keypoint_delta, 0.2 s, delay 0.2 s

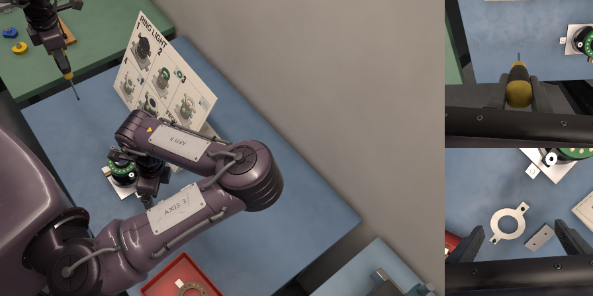R -142 935 450, 0 100 0, 15 0 99, 100. L -400 756 742, 0 100 0, 49 0 -87, 28. Base. Camera 1937, 3 85 53, 100 -4 0

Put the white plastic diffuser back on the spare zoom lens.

R535535466501499499500499499 L500500500487500525514499475 B500500500
